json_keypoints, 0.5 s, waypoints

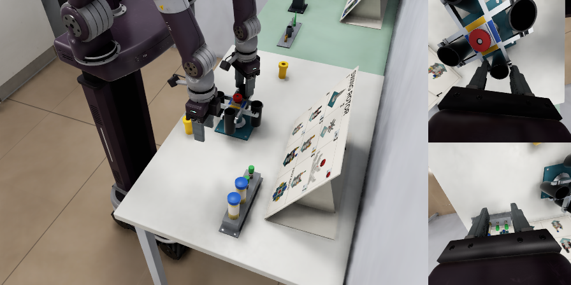R 411 -180 187, 0 0 -100, -17 99 0, 48. L 370 116 115, 0 0 -100, -90 44 0, 48. Base. Camera 858 -773 920, -39 56 -73, 84 55 -3
{"right": {"points": [410.7, -179.6, 307.3, 416.6, -213.1, 187.3, 405.1, -146.1, 187.3]}, "left": {"points": [370.1, 116.3, 235.2, 339.1, 131.5, 115.3, 400.2, 101.3, 115.1]}, "base": [0.0, 0.0, 0.000]}

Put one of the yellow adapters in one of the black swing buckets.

{"right": {"points": [410.8, -179.4, 307.3, 416.6, -213.0, 187.3, 405.2, -146.0, 187.2]}, "left": {"points": [370.1, 118.0, 250.7, 339.7, 132.9, 130.7, 400.6, 102.8, 130.7]}, "base": [0.2, -0.1, 0.000]}
